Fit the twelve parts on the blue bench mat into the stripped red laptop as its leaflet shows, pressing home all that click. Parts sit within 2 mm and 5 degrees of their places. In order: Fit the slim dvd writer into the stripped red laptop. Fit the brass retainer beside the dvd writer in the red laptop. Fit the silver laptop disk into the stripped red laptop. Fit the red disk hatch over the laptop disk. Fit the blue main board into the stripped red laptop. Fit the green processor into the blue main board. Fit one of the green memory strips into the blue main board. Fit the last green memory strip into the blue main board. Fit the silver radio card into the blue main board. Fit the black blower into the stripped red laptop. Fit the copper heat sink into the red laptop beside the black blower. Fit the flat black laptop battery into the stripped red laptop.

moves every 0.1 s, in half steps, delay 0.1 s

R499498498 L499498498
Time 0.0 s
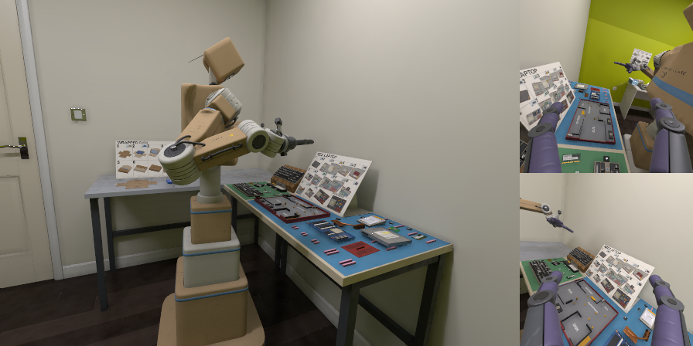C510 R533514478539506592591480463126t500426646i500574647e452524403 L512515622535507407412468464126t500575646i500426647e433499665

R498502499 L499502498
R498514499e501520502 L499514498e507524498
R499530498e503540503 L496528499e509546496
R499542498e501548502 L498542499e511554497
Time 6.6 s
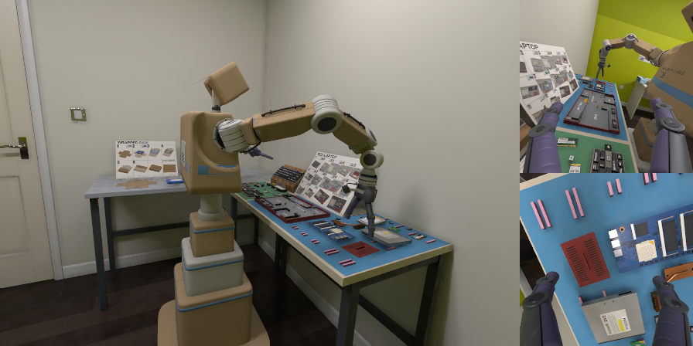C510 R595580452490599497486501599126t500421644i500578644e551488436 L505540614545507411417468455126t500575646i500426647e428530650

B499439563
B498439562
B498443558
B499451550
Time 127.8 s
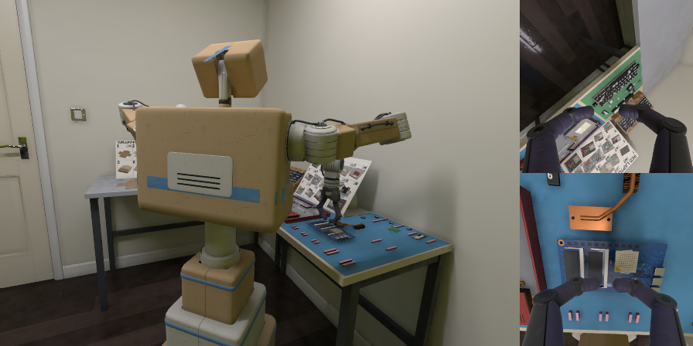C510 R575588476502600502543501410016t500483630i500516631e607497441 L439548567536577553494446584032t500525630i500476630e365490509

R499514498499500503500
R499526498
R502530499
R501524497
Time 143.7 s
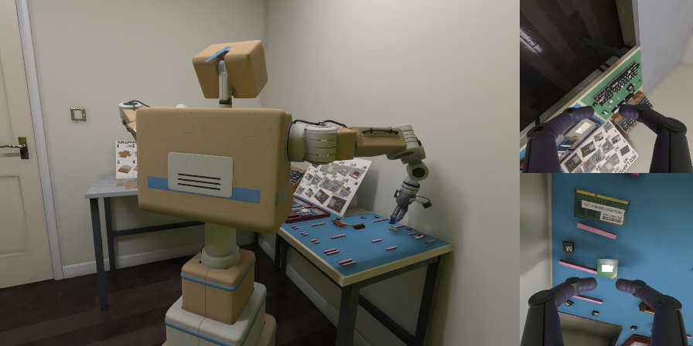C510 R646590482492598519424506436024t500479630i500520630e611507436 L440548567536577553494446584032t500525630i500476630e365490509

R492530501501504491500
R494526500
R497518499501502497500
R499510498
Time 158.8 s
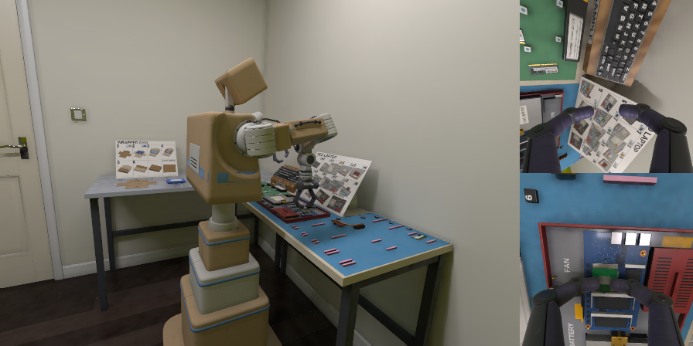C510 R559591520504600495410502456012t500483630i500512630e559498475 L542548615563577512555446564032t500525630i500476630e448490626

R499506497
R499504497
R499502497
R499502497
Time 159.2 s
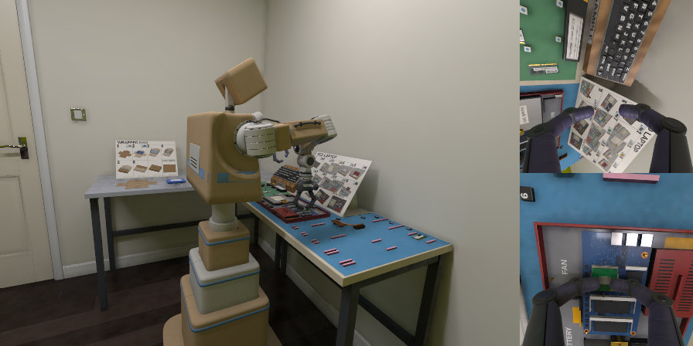C510 R559593520504600495410501456012t500483630i500512630e559500476 L542548615563577512555446564032t500525630i500476630e448490626

R499502497
R497502497
R497504497
R499498497
hold
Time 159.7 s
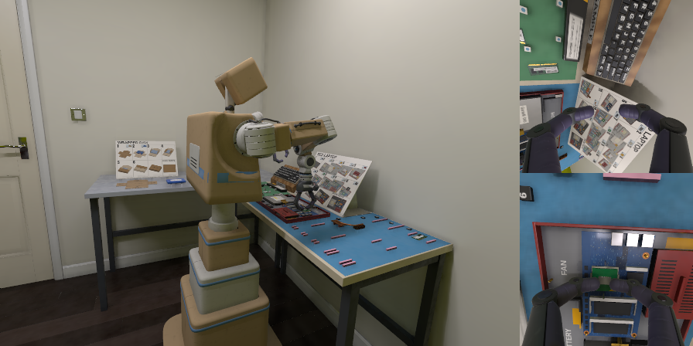C510 R559593520504600495410502456012t500483630i500512630e559500476 L542548615563577512555446564032t500525630i500476630e448490626

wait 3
Rt500508496i500488492
Rt500505498i500492496
R497496497t500501500i500498500
Rt500498500i500502500
Rt500496500i500504500
Rt500493500i500509500
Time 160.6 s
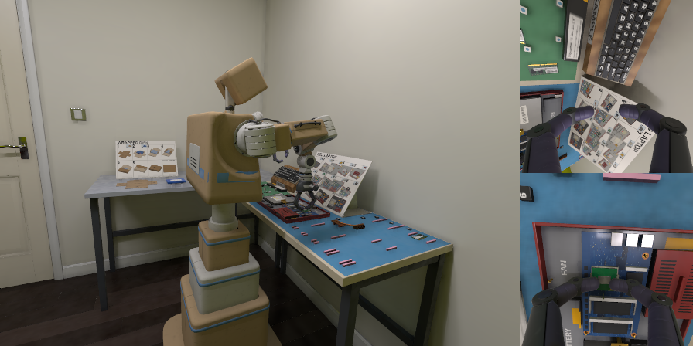C510 R559593520504600495410501456013t500482630i500512631e559500476 L542548615563577512555446564032t500525630i500476630e448490626

Rt500497500
hold
hold
hold
Rt500501500
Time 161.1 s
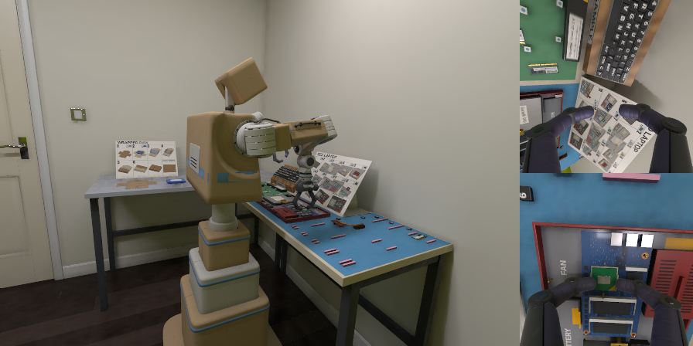C510 R559593520504600495410501456025t500479630i500520631e559500476 L542548615563577512555446564032t500525630i500476630e448490626

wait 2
R499494497
R499486497
R499480497
R499480497
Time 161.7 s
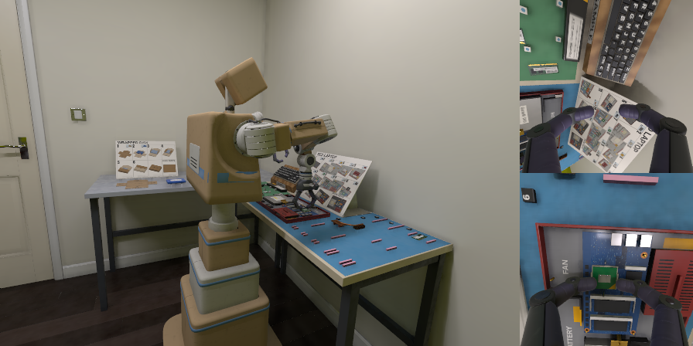C510 R559591520504600495410502456025t500479630i500520631e559499475 L542548615563577512555446564032t500525630i500476630e448490626

R501484498
hold
R499496497
hold
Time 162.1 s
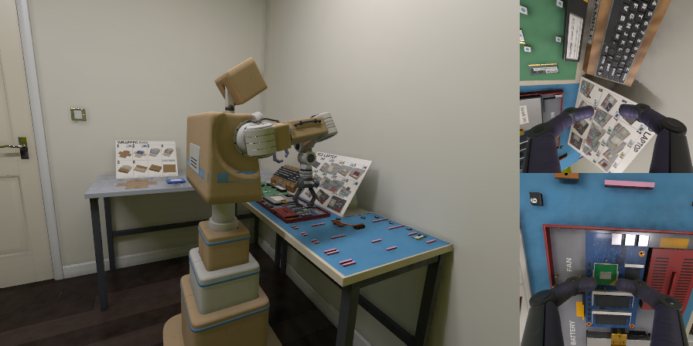C510 R559589520504600495410501456025t500479630i500520631e559497475 L542548615563577512555446564032t500525630i500476630e448490626

hold
R499486497 L496506494495494502500t500502500i500498500
R500472496501502498500 L494520493489488506500
R506450487504504495500 L492536490480476511500i500498500
R517434477513508491500e516444455 L489548486471464515500
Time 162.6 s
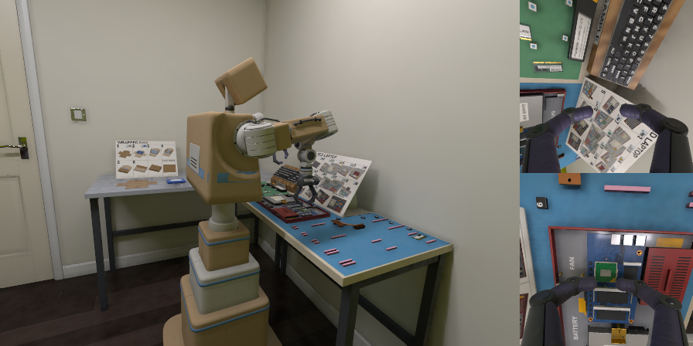C510 R559585520505600495410503457025t500479630i500520631e559496474 L541551614560580511552451570035t500526630i500475631e449490626

R540426455527516479500e533432412 L489558482467452520500
R557426433538524469500e542444378 L488564479462444525500
R566430422543530467500e537460365 L488560479464440526500
R574436419542534471500e525474368 L488558479466436526500
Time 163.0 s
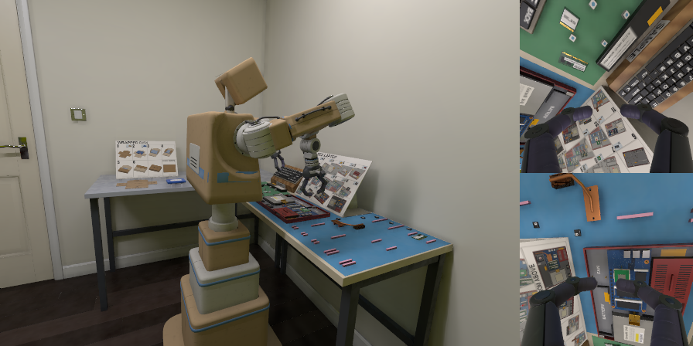C510 R569570510524596516408528474025t500479630i500520631e566483456 L538565610542590508525480595036t500527630i500474631e458491625

R574440424532536484500 L489554482472436527500
R579442424524536496500 L486558483474434528500
R584450422520536505500 L487556481479434528500e563506472
R586456418524536506500 L486558478483436527500e565510468
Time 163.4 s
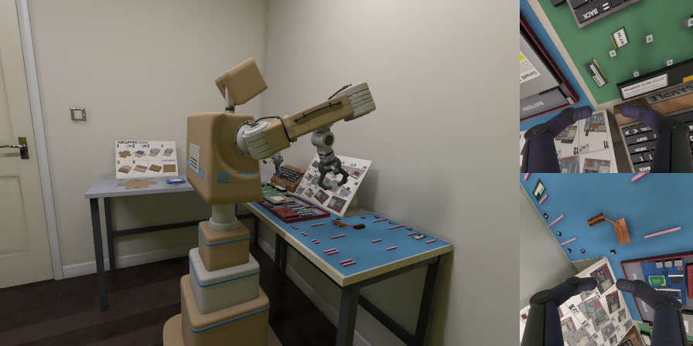C510 R586558494539587529408539506025t500479630i500520631e570479428 L535578606520598503479501598036t500527630i500474631e471495621

R580460415528530502500 L487552481489446524500e554522474
R569466421528526495500 L485544484494458519500e540520479
R557470433525520494500 L487532490497472512500e531514481
R545474448518514495500 L492520494499484506500e523506484
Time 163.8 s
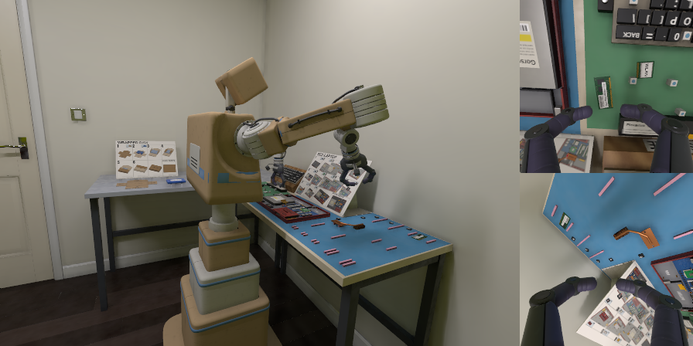C510 R603550477546581537412534534025t500479630i500520631e566485401 L532589602503600500444502583036t500527630i500474631e482498616

R531480466511508496500 L496512498498492504500
R517486481505504498500 L499504502
R505490494503502499500
L497500501
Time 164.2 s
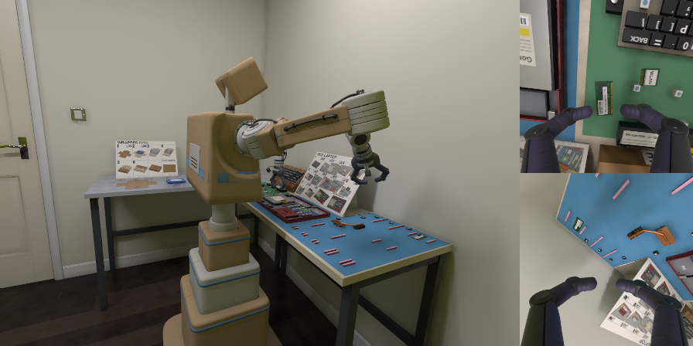C510 R609547470549577540415533541025t500479630i500520631e561489391 L532592602500600499440501580036t500527630i500474631e484499614

hold
R498498499 L499498502
hold
hold
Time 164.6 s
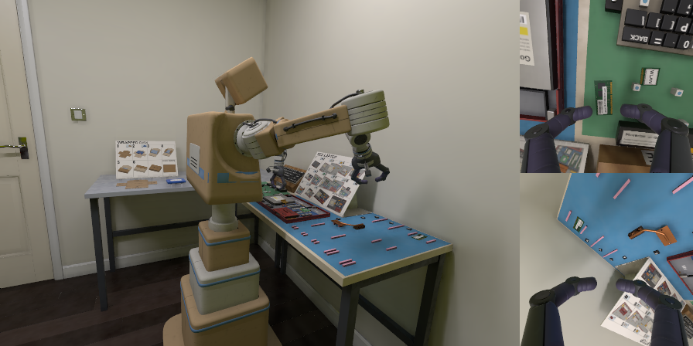C510 R610547470549577540415533541025t500479630i500520631e561489390 L532592602501600499440501580036t500527630i500474631e484499614

hold
hold
L497498501
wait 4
R497496501
R496496505
hold
hold
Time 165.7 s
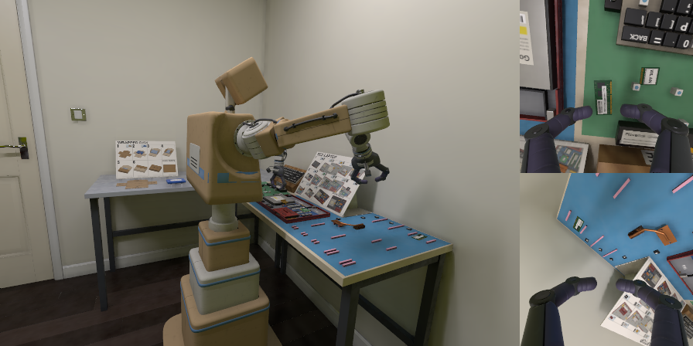C510 R609547470549577540415533541025t500479630i500520631e561489391 L532592602501600499440501580036t500527630i500474631e484499614

hold
L499504497
L501512498500502500500
L502522496
L501528494500502500500
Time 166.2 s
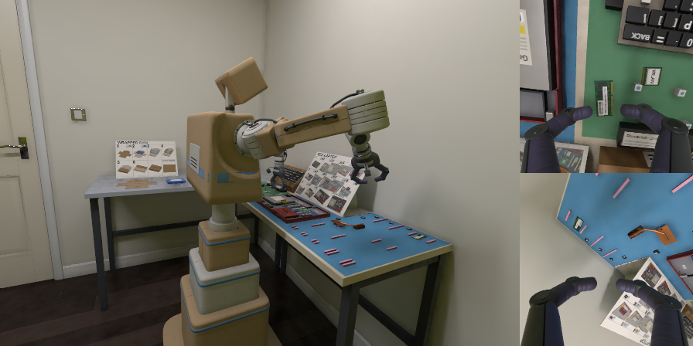C510 R609547471549577540415533541025t500479630i500520631e562489391 L532594602500600499441501581036t500527630i500474631e485500614

L500526496
L497518497
L499512497
L498508499
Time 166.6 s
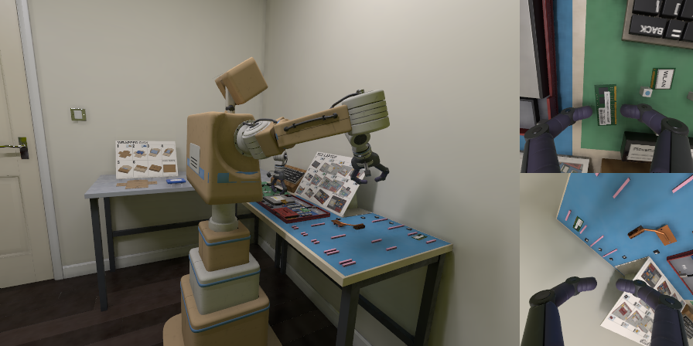C510 R609547471549577540415533541025t500479630i500520631e562489391 L533600601500600499441501581036t500527630i500474631e487503613

hold
L498498499
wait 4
L498500499
L498502499
L497498501
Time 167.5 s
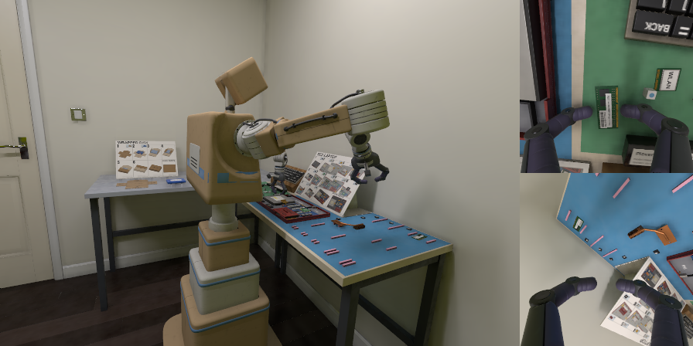C510 R609547470549577540415533541025t500479630i500520631e562489391 L533601601500600499441501581036t500527630i500474630e487504613

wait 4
Lt500501500
L498498499t500494500i500504500
Li500505500
Lt500495500
Lt500498500i500505500
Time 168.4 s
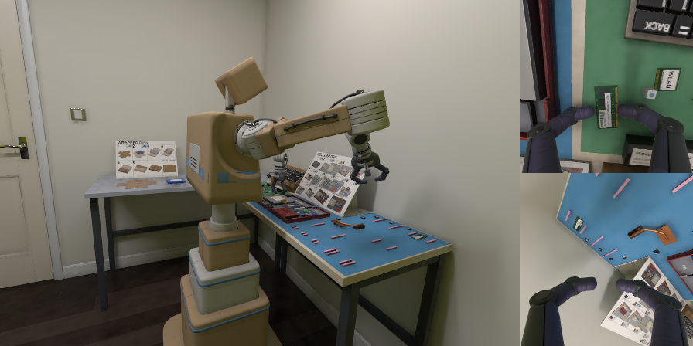C510 R609547471549577540415533541025t500479630i500520631e562489391 L533601601500600499441501581028t500522630i500477630e487504613

L498500499t500499500i500504500
Lt500503500i500501500
Lt500501499i500503499
Lt500499499i500504498
Lt500497499i500505498
hold
Li500505499
hold
L496500500
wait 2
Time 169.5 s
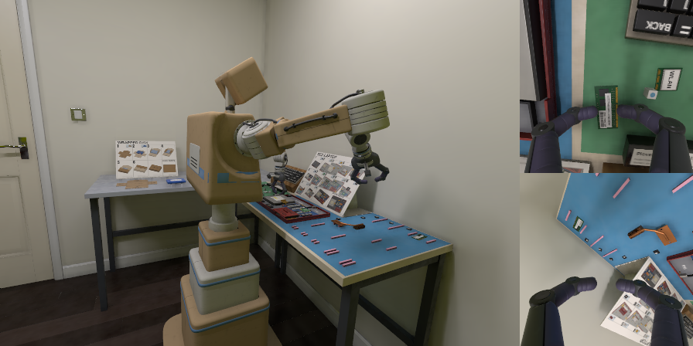C510 R609547470549577540415533541025t500479630i500520631e562489391 L533601601500600499441501581024t500522629i500481630e487505613

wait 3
L497488501
L498474499500504500500
L501460492500520500500t500496499i500505498
L501454483500538500500
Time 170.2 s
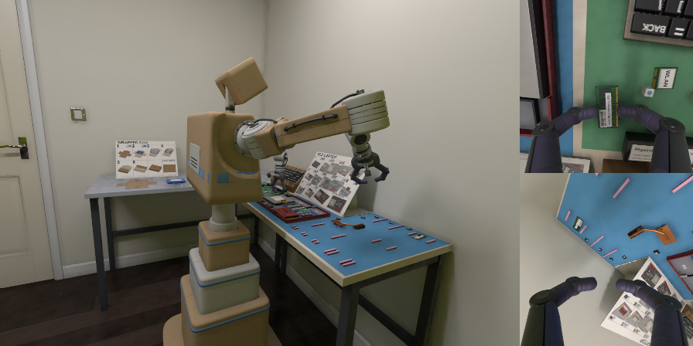C510 R609547471549577540415533541025t500479630i500520631e562489391 L533599601500600499442501582024t500522629i500481630e487503613

L504458467500558500500
L508468453500570500500t500495498i500506497
L509480447500574500500
L507486446499576502500
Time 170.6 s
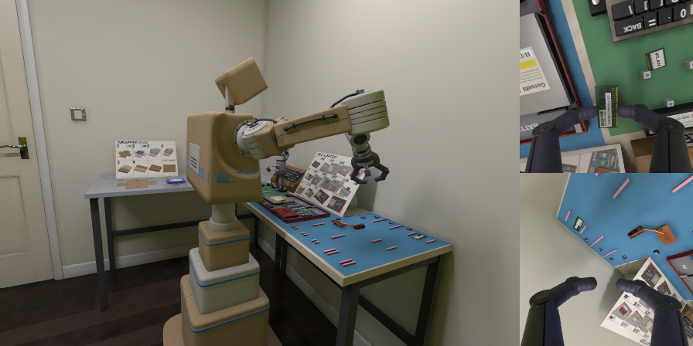C510 R609547471549577540415533541025t500479630i500520631e562489391 L534591594500600499479501598024t500522630i500481630e488497611

L506492448499578502500e527480469
L505496450498576499500
L504496451498576499500
L505496454498578499500
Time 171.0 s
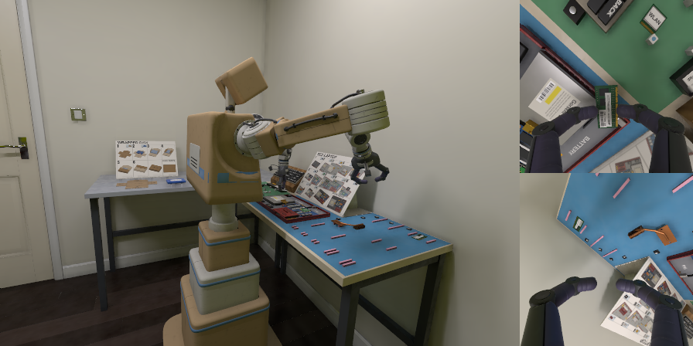C510 R609547470549577540415533541025t500479630i500520631e562489391 L536589583499600499536501593024t500521630i500481630e494493605

L507496455498578499500
L508496458498576499500
L506498457498576499500
L504498458500574500500e522486462
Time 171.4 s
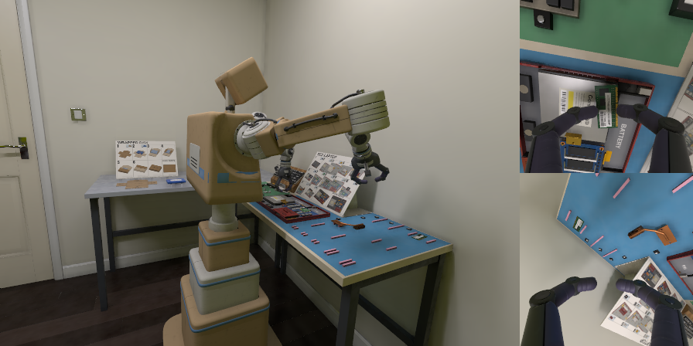C510 R609547470549577540415533541025t500479630i500520631e562489391 L538589574499600499582502557024t500521630i500481630e498491598

L506496459499576497500e520484461
L506494459499578497500
L506496457498578499500
L506498457498576499500
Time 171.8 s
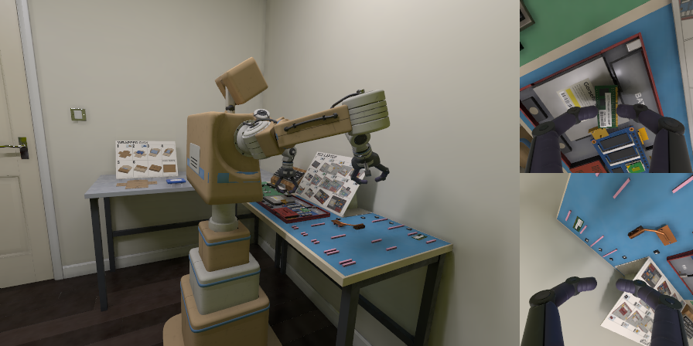C510 R609547470549577540415533541025t500479630i500520631e562489391 L540588565499600499600501503024t500521630i500481630e502487591

L509496451498578499500
L508496449499576497500
L508498449499574497500
L508500449498570499500
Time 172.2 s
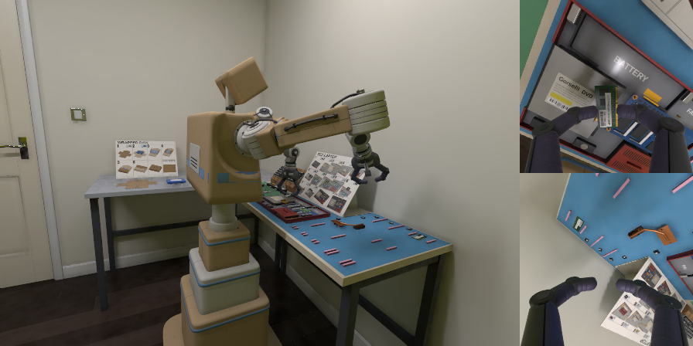C510 R609547470549577540415533541025t500479630i500520631e562489391 L543588554499600499585501448024t500521630i500481630e506486581

L508502453498560499500
L505504456498550499500e514512465
L503502469501534498500e511516476
L501502483501518498500e508516486
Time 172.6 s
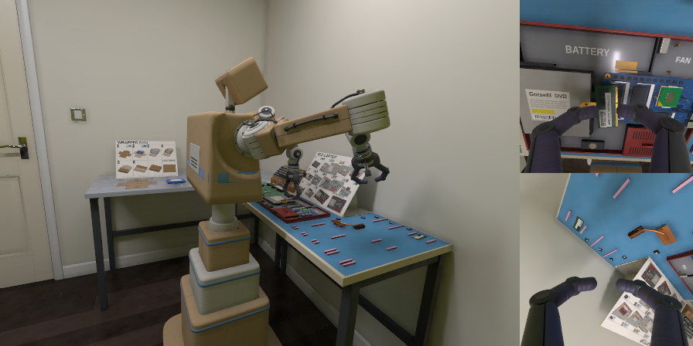C510 R609547470549577540415533541025t500479630i500520631e562489391 L546589544499600499553500415024t500521630i500481630e509486572

L499506493498508499500e506516496
L496508498e505516498
L496508500e504516500
L497506501
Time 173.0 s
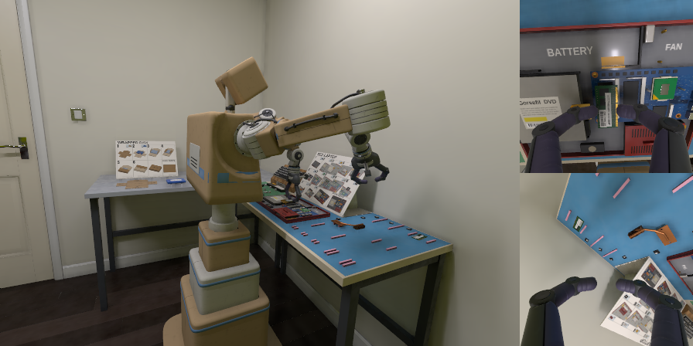C510 R609547470549577540415533541025t500479630i500520631e562489391 L546591541499600499545500411024t500521630i500481630e510489571

L497506503
L497506503
hold
L496502500
